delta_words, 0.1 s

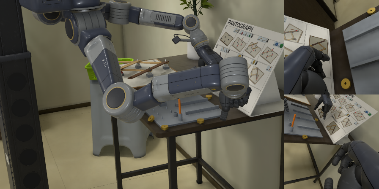R 203 495 1232, -8 95 30, 33 -26 91, 16, tips 18 25 107, 17 68 108, 6 43 74, -10 40 66, -22 39 60. L 222 562 1719, 0 100 0, -57 0 82, 71, tips 15 11 123, 15 -104 124, 6 -44 75, -10 -40 66, -21 -39 59. Base. Camera 629, -2 33 94, 100 6 0

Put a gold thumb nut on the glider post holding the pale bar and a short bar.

R right 0 open 1t500500500i500500500m500500500r500500499l500501500 L close 21t500484501i500513501m500501500r500500500l500500500 B500500500
